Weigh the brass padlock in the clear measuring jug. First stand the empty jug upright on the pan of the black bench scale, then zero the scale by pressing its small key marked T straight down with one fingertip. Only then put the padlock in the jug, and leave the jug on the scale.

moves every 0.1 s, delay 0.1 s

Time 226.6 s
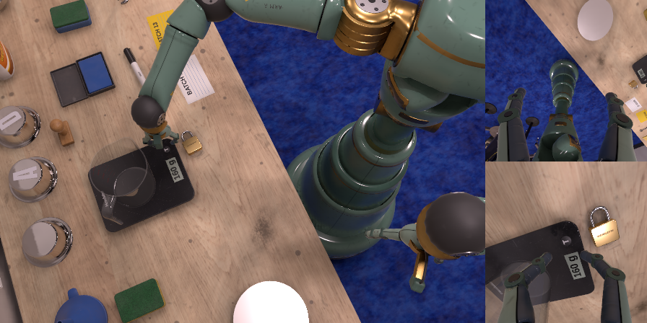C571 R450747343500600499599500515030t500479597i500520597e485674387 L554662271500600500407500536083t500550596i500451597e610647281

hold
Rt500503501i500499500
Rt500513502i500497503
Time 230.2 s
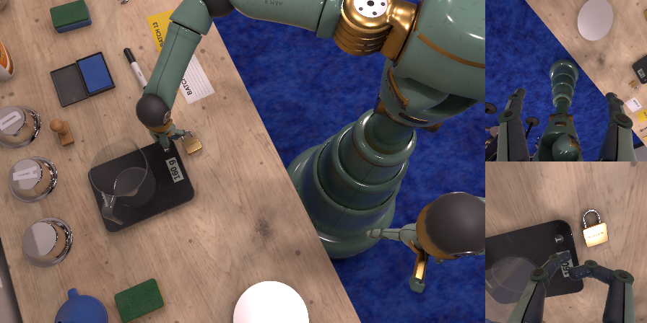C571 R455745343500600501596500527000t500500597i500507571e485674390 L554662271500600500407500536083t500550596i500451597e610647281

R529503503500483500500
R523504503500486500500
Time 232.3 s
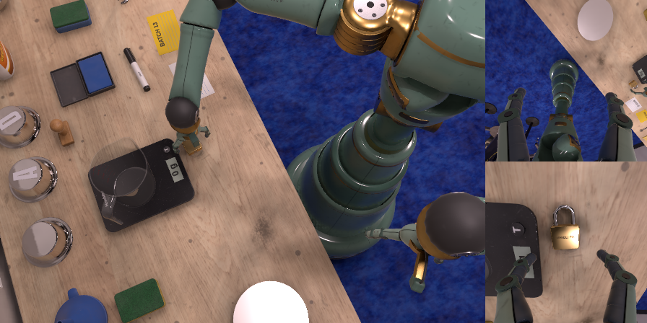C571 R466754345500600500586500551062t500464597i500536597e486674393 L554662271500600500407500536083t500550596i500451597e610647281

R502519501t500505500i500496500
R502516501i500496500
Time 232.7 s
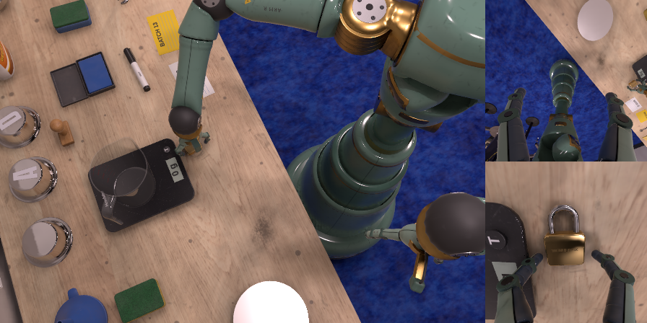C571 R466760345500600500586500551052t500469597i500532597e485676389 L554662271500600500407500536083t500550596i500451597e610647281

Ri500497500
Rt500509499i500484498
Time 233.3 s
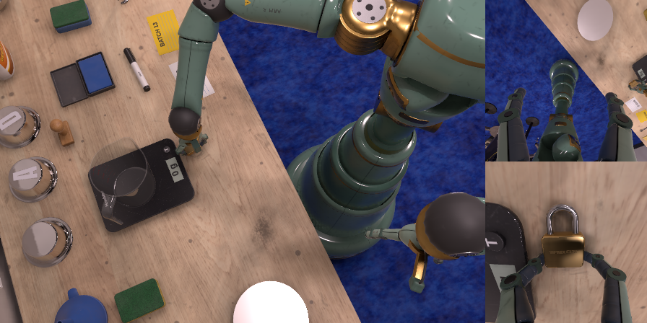C571 R466761345500600500586500551034t500475596i500520596e485676389 L554662271500600500407500536083t500550596i500451597e610647281

R502486501
R502475500t500529488
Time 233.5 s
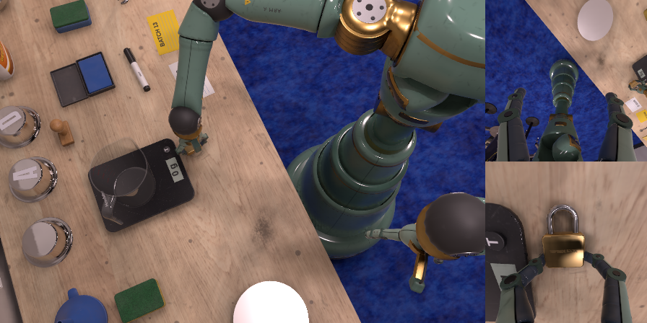C571 R466760345500600500586500551034t500476596i500521596e485676389 L554662271500600500407500536083t500550596i500451597e610647281

R502467500i500463478
R501464500
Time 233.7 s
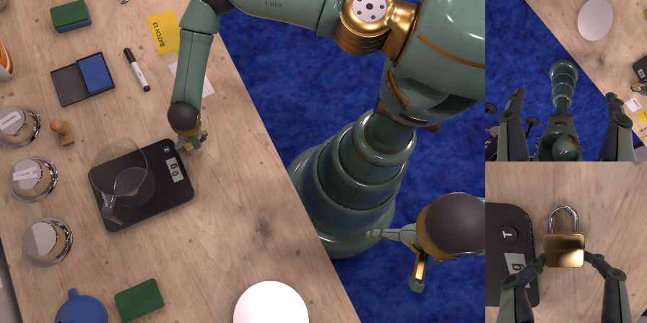C571 R466754345500600500586500551033t500476596i500521596e486675392 L554662271500600500407500536083t500550596i500451597e610647281

R501468501
R501476501
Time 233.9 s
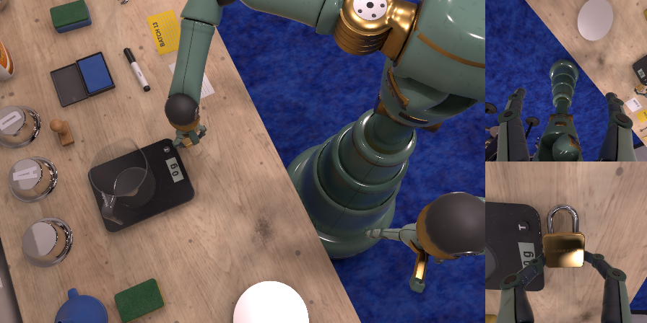C571 R466746345500600500586500551033t500476596i500521596e487674396 L554662271500600500407500536083t500550596i500451597e610647281

R502487500
R502495500
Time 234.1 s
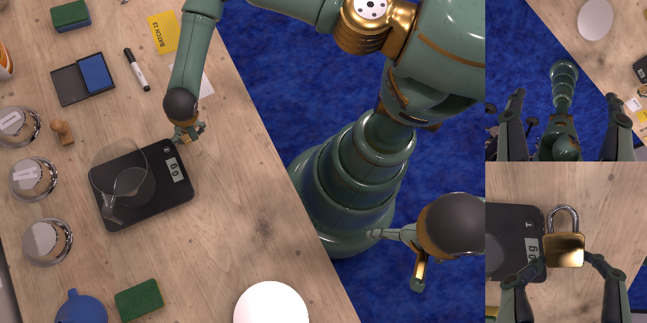C571 R466742345500600500586500551033t500476596i500521596e488673399 L554662271500600500407500536083t500550596i500451597e610647281

hold
hold
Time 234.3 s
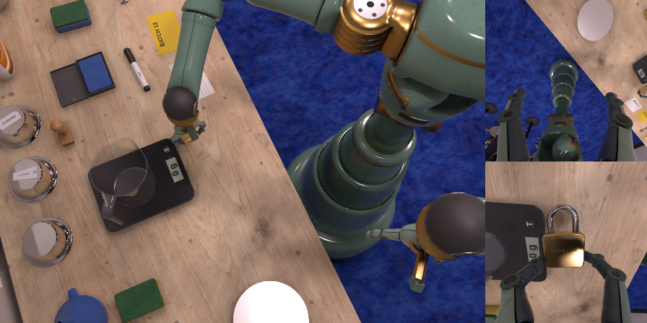C571 R466742344500600500586500551033t500476596i500521596e488673399 L554662271500600500407500536083t500550596i500451597e610647281

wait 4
R501499500
hold
hold
R502499501
R502493501501497501500t500523493i500470486
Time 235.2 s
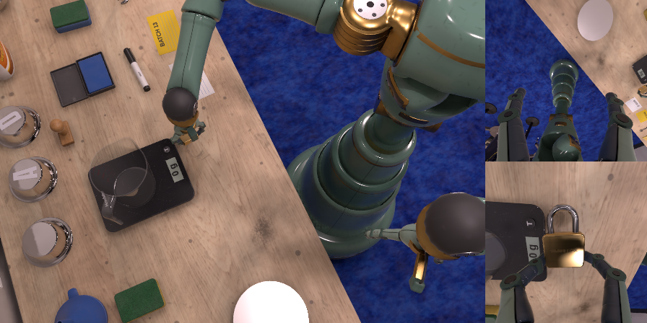C571 R466742344500600500586500551033t500476596i500521596e488673398 L554662271500600500407500536083t500550596i500451597e610647281

R502482501502493502500t500518495i500476491
R502470500502489503500t500514497i500480494
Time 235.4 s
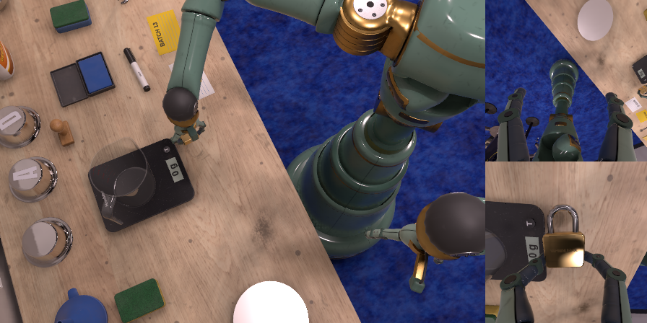C571 R466741345499600501585500553034t500476596i500521596e488673399 L554662271500600500407500536083t500550596i500451597e610647281

R501461500503485504500t500512498i500484495e504501507
R501457501504483505500t500510499i500486497e503502505
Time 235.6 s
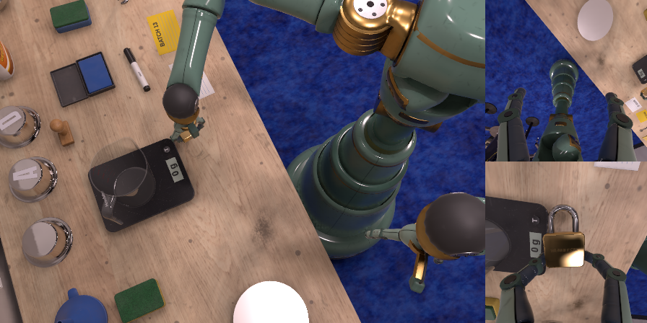C571 R466735344497600502581501559034t500476596i500521597e489673400 L554662271500600500407500536083t500550596i500451597e610647281

R502456501505482505500t500509499i500488497
R500458499505482505500t500508499i500490498
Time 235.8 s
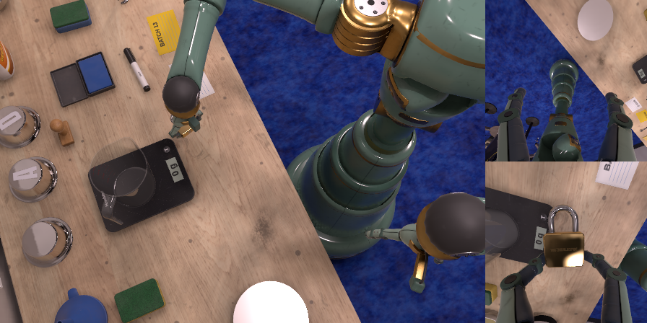C571 R466726345493600504572502569035t500475596i500521597e490673402 L554662271500600500407500536083t500550596i500451597e610647281

R497461497504483505500t500507499i500490498
R493466494503483505500i500491498
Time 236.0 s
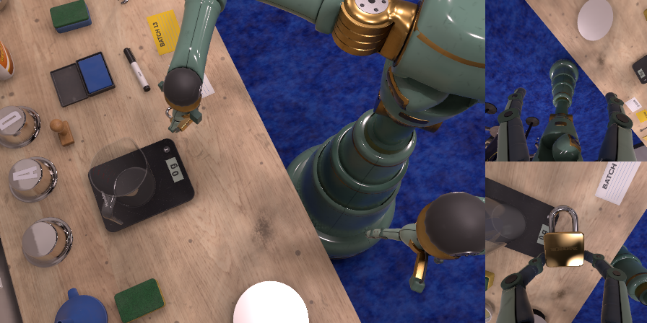C571 R466717344489599507562502578036t500475597i500522597e490673402 L554662271500600500407500536083t500550596i500451597e610647281

R489472491503482505500t500506499i500492498
R484478488503483505500
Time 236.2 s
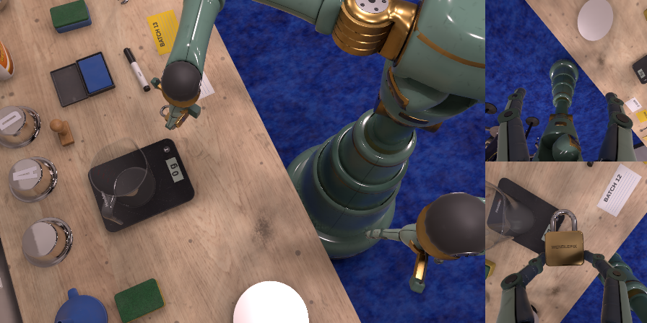C571 R464710343484598508552502586036t500475597i500522597e489672401 L554662271500600500407500536083t500550596i500451597e610647281

R480484485502483506500
R475490482502482506500t500505499i500492498
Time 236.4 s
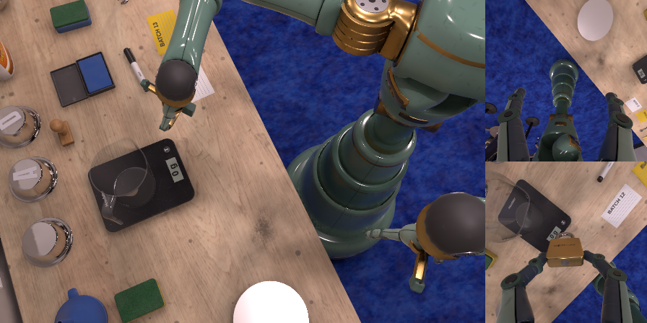C571 R459704340478597507537501593036t500475597i500522597e487671396 L554662271500600500407500536083t500550596i500451597e610647281

R471495480501482506500
R468498478501483507500
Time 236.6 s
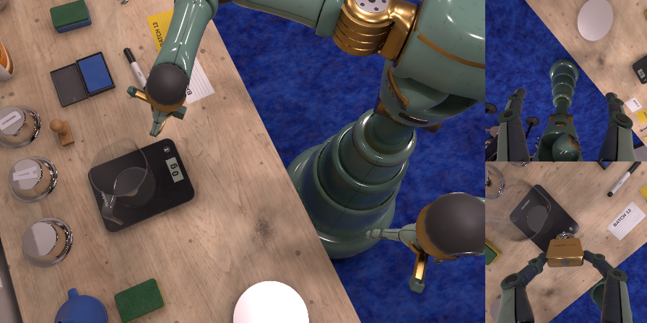C571 R455703336475597506527501596036t500475596i500522597e486670393 L554662271500600500407500536083t500550596i500451597e610647281

R467500477501483507500
R467500477501483507500i500493499
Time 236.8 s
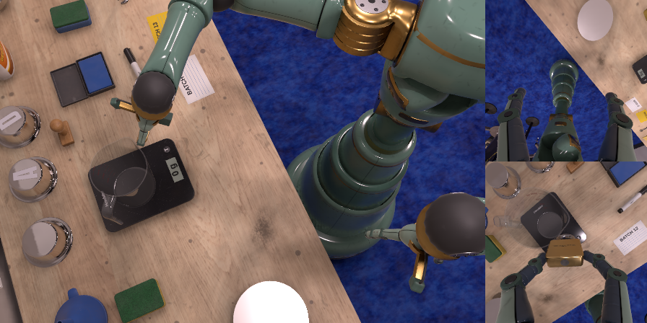C571 R447703331470595503514502599036t500475596i500522597e485670388 L554662271500600500407500536083t500550596i500451597e610647281

R469500478501483506500
R474499482500485505500
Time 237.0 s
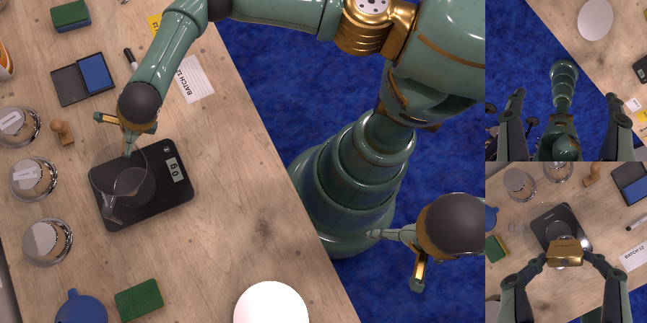C571 R438703325464593499498501600036t500475596i500522597e483669380 L554662271500600500407500536083t500550596i500451597e610647281

R481499487500489504500e499496480
R489499492500494503500e499496486
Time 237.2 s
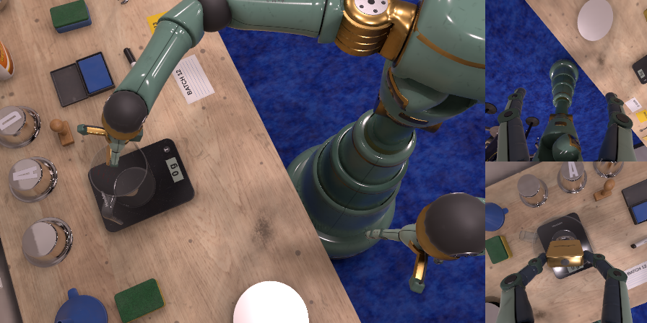C571 R433703322462592496490500599036t500475596i500522597e483669378 L554662271500600500407500536083t500550596i500451597e610647281

hold
hold
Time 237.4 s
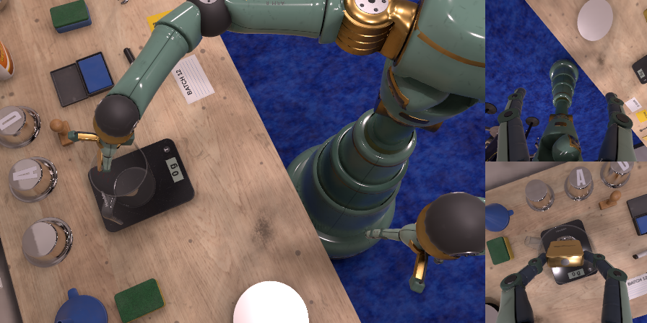C571 R430703320460592494485500599036t500475596i500522597e483668375 L554662271500600500407500536083t500550596i500451597e611646280

R502498501
hold
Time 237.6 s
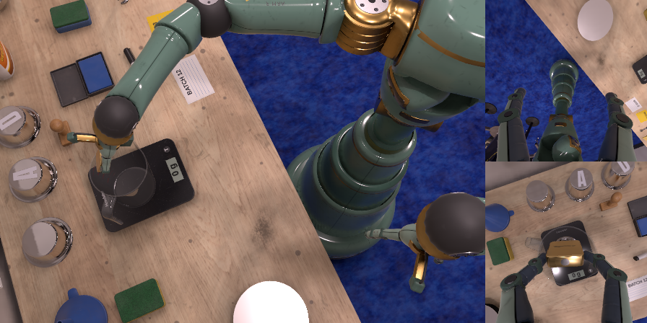C571 R430704319460591494485500599036t500475596i500522597e483668375 L554662271500600500407500536083t500550596i500451597e611646280

R501505500
R501518499
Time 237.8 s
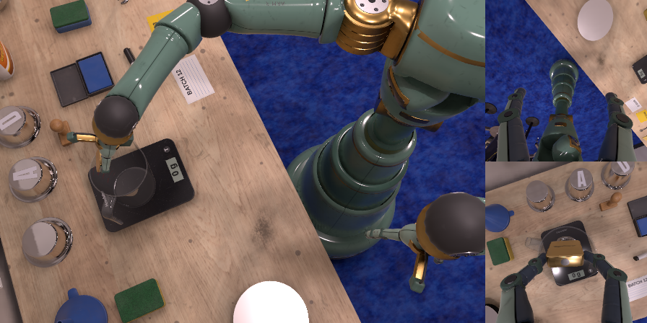C571 R430704319460591494485500599036t500475596i500522597e483668375 L554662271500600500407500536083t500550596i500451597e611646280

R500531499
R497540500
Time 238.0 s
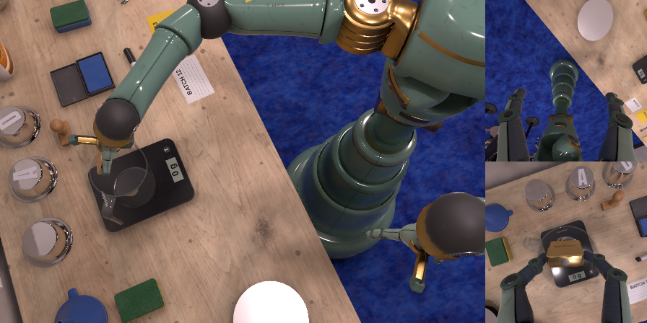C571 R430707319460591494485500599036t500475596i500522597e483669374 L554662271500600500407500536083t500550596i500451597e611646280

R496544500
R496544500
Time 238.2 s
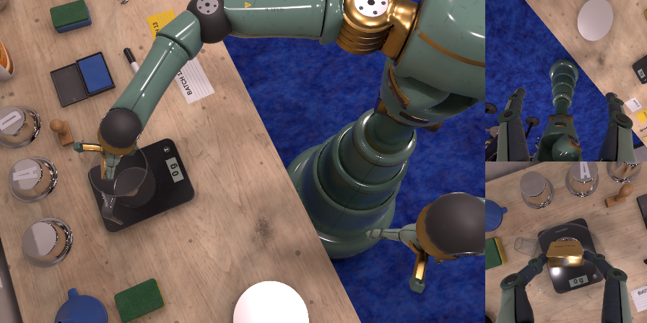C571 R429716319460591494485500599036t500475596i500522597e483671373 L554662271500600500407500536083t500550596i500451597e611646280

R497540500
R499534501
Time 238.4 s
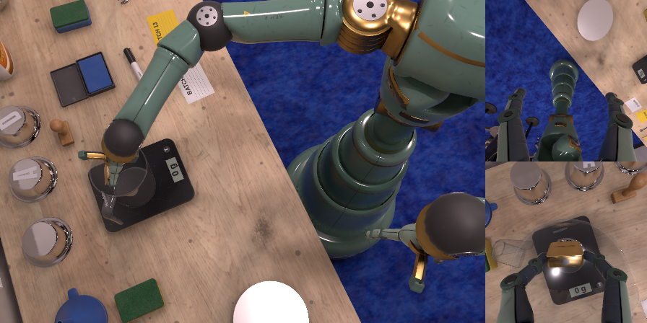C571 R427726318460591494485500599036t500475596i500522597e483674371 L554662271500600500407500536083t500550596i500451597e611646280

R501528501
R502522501
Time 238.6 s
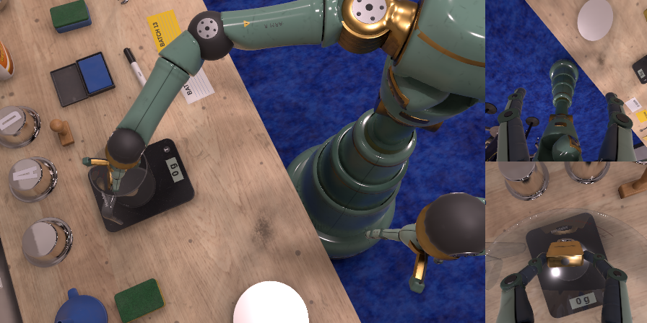C571 R426734318460591494485500599036t500475596i500522597e483677368 L554662271500600500407500536083t500550596i500451597e611646280

R502517501
R502513501
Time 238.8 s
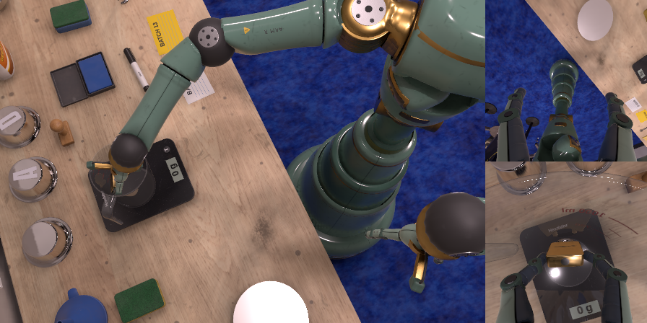C571 R426741318460591494485500599036t500475596i500522597e484680366 L554662271500600500407500536083t500550596i500451597e611646280

R502508501t500502500i500496499
Rt500501500i500499500
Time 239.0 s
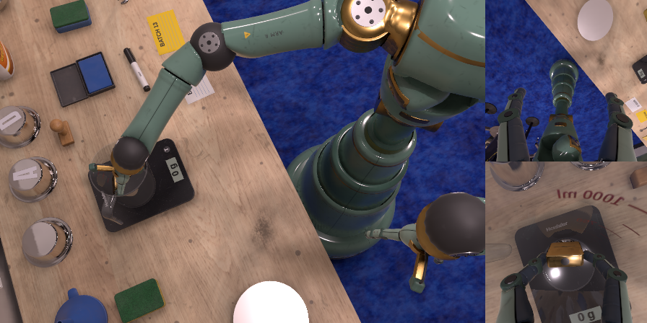C571 R426743318460591494485500599036t500475596i500522597e484681365 L554662271500600500407500536083t500550596i500451597e611646280

R503499501t500498500i500502500
Rt500496500i500504500
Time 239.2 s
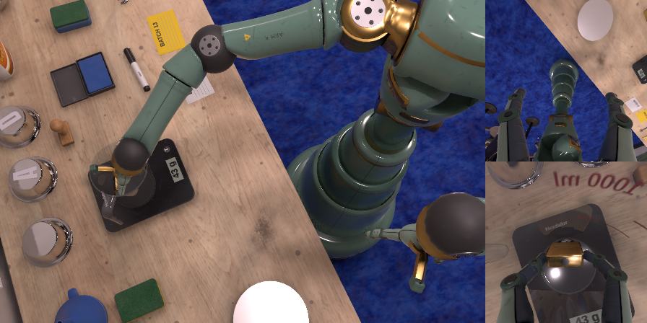C571 R426744318460591494485500599037t500474597i500523597e484681365 L554662271500600500407500536083t500550596i500451597e611646280

Rt500493500i500508500
Rt500496500i500506500
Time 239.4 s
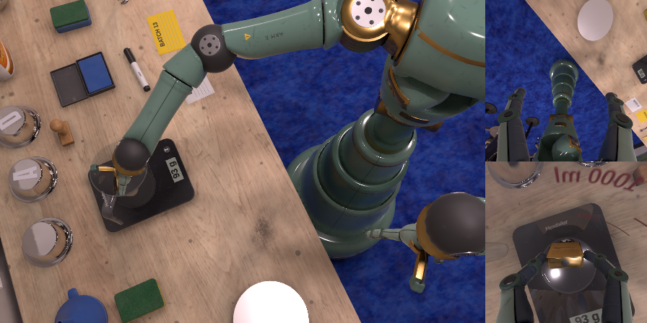C571 R427744318460591494485500599040t500473596i500524597e484681365 L554662271500600500407500536083t500550596i500451597e611646280

hold
hold
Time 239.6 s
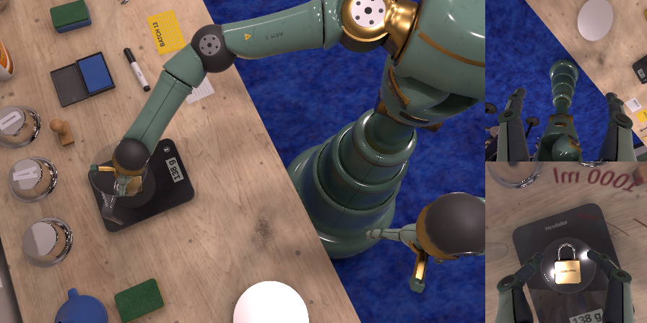C571 R427744318460591494485500599049t500469597i500529597e484681365 L554662271500600500407500536083t500550596i500451597e611646280

hold
hold
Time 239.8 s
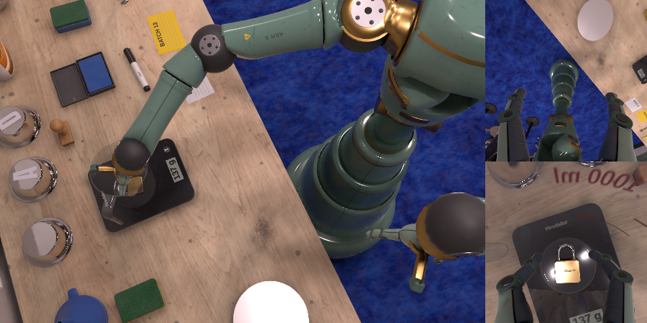C571 R427744318460591494485500599050t500469596i500530597e484681365 L554662271500600500407500536083t500550596i500451597e611646280

hold
hold
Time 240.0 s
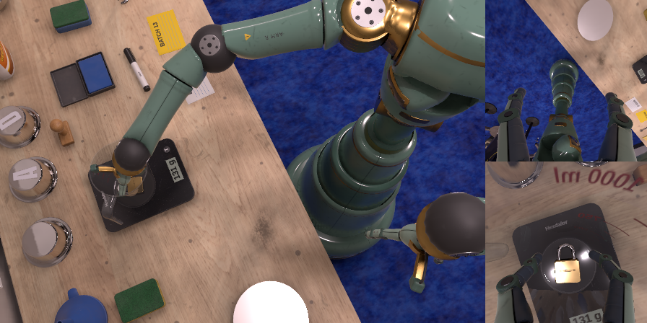C571 R427744318460591494485500599050t500469596i500530597e484681365 L554662271500600500407500536083t500550596i500451597e611646280

R502498501
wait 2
R502488501
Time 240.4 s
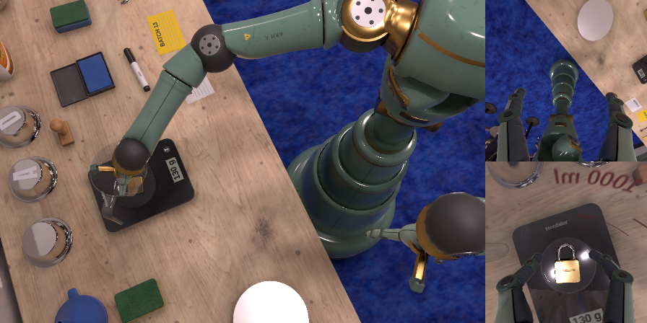C571 R427744318460591494485500599050t500469596i500530597e484681365 L554662271500600500407500536083t500550596i500451597e611646280

R502477501
R502467501
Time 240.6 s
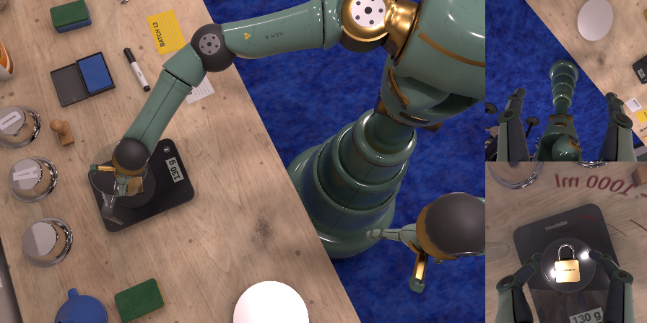C571 R427741318460591494485500599050t500469596i500530597e484679367 L554662271500600500407500536083t500550596i500451597e611646280

R502459501
R502452501
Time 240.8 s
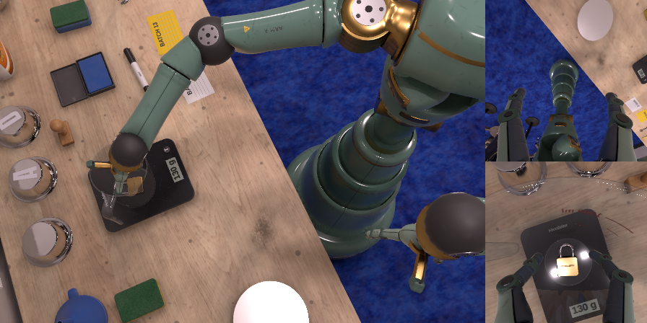C571 R427736319460591494485500599050t500469596i500530597e483678368 L554662271500600500407500536083t500550596i500451597e611646280

R503448501t500499500i500502500
R509450504
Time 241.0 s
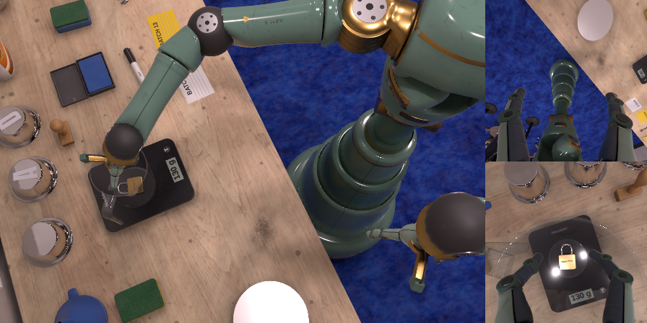C571 R427726319460591494485500599050t500469596i500530597e483674370 L554662271500600500407500536083t500550596i500451597e611646280

R518455507t500495500i500506500
R532469514t500493500i500507500
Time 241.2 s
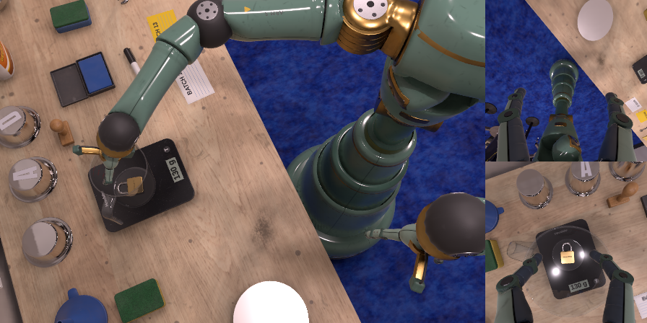C571 R429713319460591494485500599053t500468597i500532597e483670376 L554662271500600500407500536083t500550596i500451597e611646280

R543484519t500495500
R546492520t500492500i500508500
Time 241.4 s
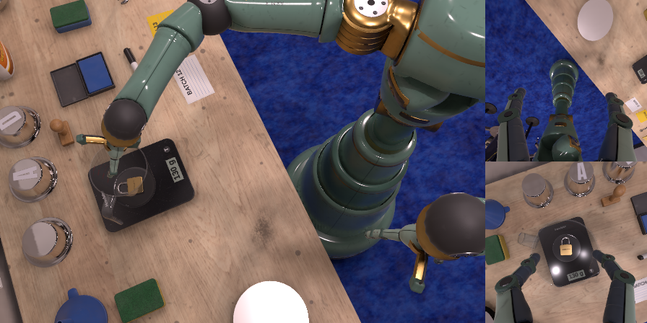C571 R434708322460591494485500599060t500464597i500535597e483670380 L554662271500600500407500536083t500550596i500451597e611646280

R543495518t500496500i500504500
R535497514t500493500i500507500
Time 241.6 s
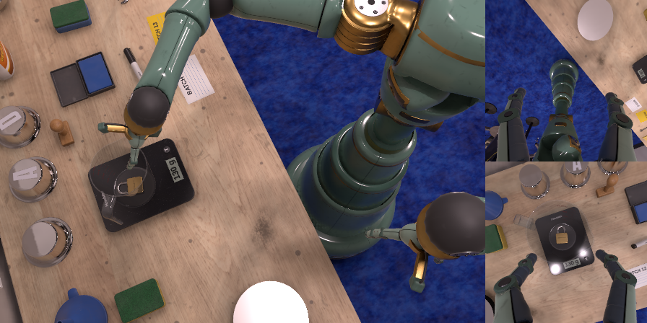C571 R444706326460591494485500599067t500461597i500539597e485669388 L554662271500600500407500536083t500550596i500451597e611646280

R525497510
R513498506
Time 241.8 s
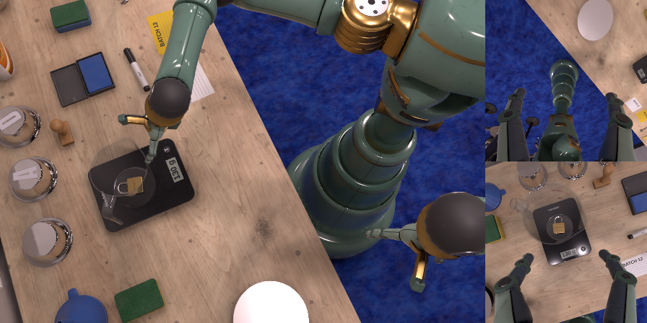C571 R452706330460591494485500599076t500456597i500543597e487669394 L554662271500600500407500536083t500550596i500451597e610646280

hold
hold
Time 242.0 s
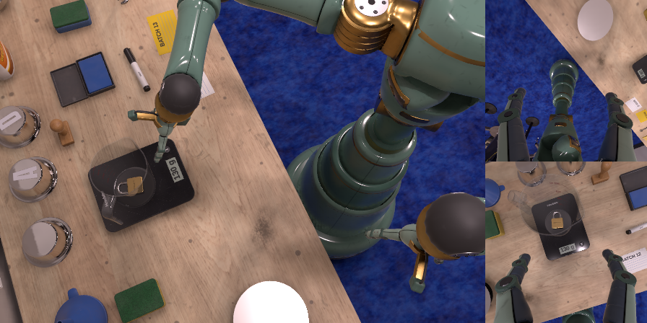C571 R454705330460591494485500599080t500454597i500545597e487669395 L554662271500600500407500536083t500550596i500451597e610646281

hold
hold
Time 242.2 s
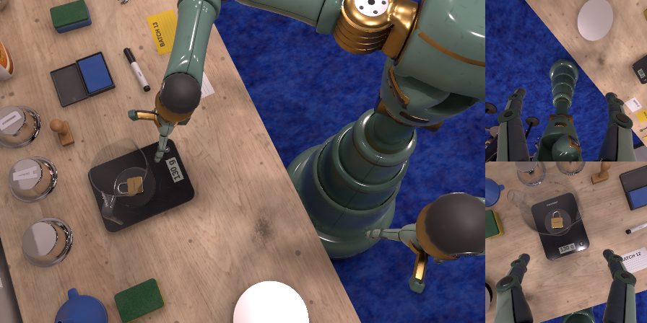C571 R454706331460591494485500599081t500454597i500546597e487669395 L554662271500600500407500536083t500550596i500451597e610646280

hold
hold
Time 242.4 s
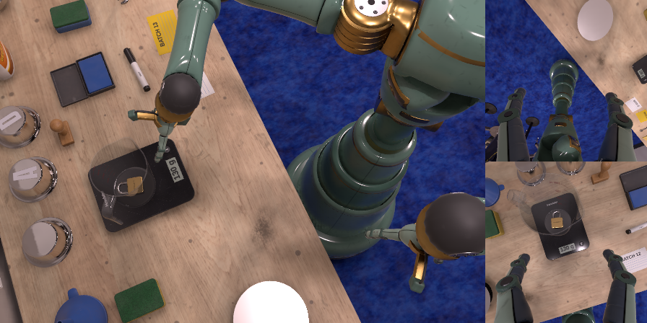C571 R454706331460591494485500599081t500454597i500546597e487669395 L554662271500600500407500536083t500550596i500451597e610646281

hold
hold
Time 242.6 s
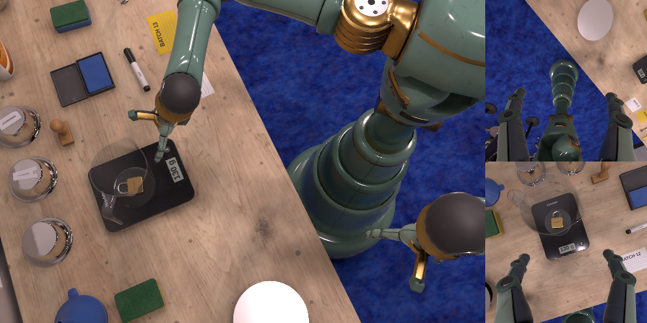C571 R454706331460591494485500599081t500454597i500546597e487669395 L554662271500600500407500536083t500550596i500451597e610646280

hold
hold
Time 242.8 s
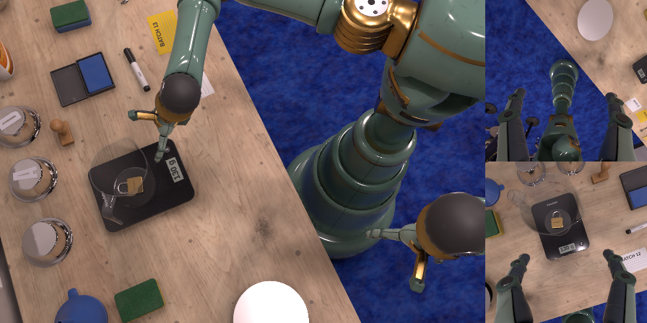C571 R454706331460591494485500599081t500454597i500546597e487669395 L554662271500600500407500536083t500550596i500451597e610646280

done
